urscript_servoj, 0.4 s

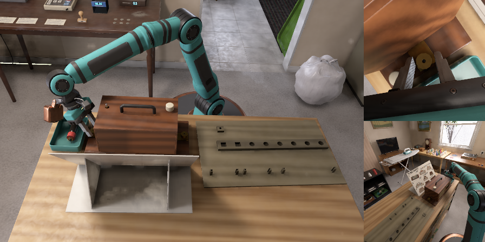R joints 60 17 84 23 92 57, 495 -581 46, 22 39 -90, 88 -48 0, 37. Camera 1328 -368 954, -68 11 -72, 11 99 5
servoj([1.0468, 0.3043, 1.4649, 0.3936, 1.6137, 0.9952])
rq_move(169)

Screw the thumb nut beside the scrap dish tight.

servoj([0.9347, 0.4019, 1.3221, 0.0313, 1.8817, 0.0646])
